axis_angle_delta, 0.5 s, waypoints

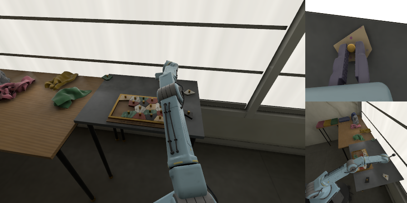R 822 -361 869, 63 -20 -75, -29 -96 0, 12. Base. Head -27 40. Camera 16 146 1446, 68 -35 -64, -45 -89 0

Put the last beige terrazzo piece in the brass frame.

position: 0.0 0.0 1.2; rotation: 0.95 -0.07 -0.30 0.1; gripper: 0.7
base: 0.0 0.0 0.0
